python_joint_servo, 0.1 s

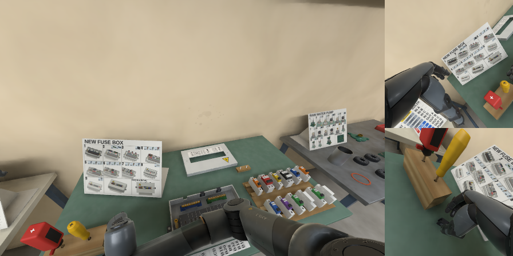R joints 40 7 -84 97 4 -76 71, 379 204 889, 0 0 -100, 87 50 0, 30, tips 17 24 124, 26 70 125, 6 70 125, -13 40 67. L joints -21 73 49 122 91 -84 2, 430 466 1223, 0 0 -100, -97 26 0, 96, tips 17 13 122, 29 -106 123, 6 -107 125, -18 -107 121. Torso joints 753. Base. Head -14 34. Camera 136 -22 1527, 80 -20 -56, -25 -97 0
right.servo_j([0.695, 0.129, -1.470, 1.692, 0.072, -1.319, 1.238])
right.gripper.move(0.030)
right.move_thumb(0.017, 0.024, 0.124)
right.move_index(0.026, 0.070, 0.125)
right.move_middle(0.006, 0.070, 0.125)
right.move_ring(-0.013, 0.040, 0.067)
left.servo_j([-0.369, 1.281, 0.853, 2.129, 1.582, -1.471, 0.029])
left.gripper.move(0.096)
left.move_thumb(0.017, 0.013, 0.122)
left.move_index(0.029, -0.106, 0.123)
left.move_middle(0.006, -0.107, 0.125)
left.move_ring(-0.018, -0.107, 0.121)
torso.move(0.753)
base.move(0.000, 0.000, 0.000)
head.move(-0.250, 0.599)

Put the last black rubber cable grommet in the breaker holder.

right.servo_j([0.678, 0.124, -1.487, 1.649, 0.050, -1.276, 1.251])
right.move_index(0.025, 0.070, 0.125)
right.move_ring(-0.013, 0.040, 0.066)
head.move(-0.251, 0.598)
